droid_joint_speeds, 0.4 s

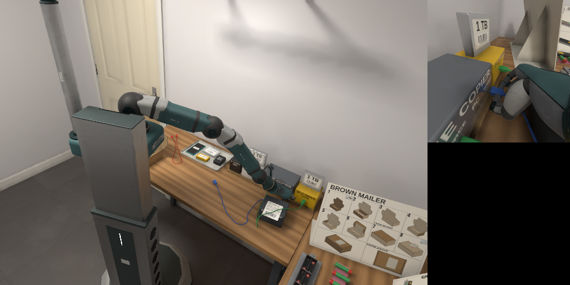R joints 74 97 45 -12 50, 298 -710 32, 54 -22 -81, -38 -93 0, 4, tips 17 34 106, 18 61 108, 6 45 63. Torso joints 868. Base. Camera -804 -560 1005, 82 20 -54, 27 -96 6

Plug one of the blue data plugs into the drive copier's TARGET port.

[0.01, -0.02, 0.05, -0.03, -0.01, 1.00, 0.000, 0.000, 0.000, 0.001, -0.003, -0.001, 0.000, 0.000, 0.000, 0.000, 0.000, 0.000, 0.000]
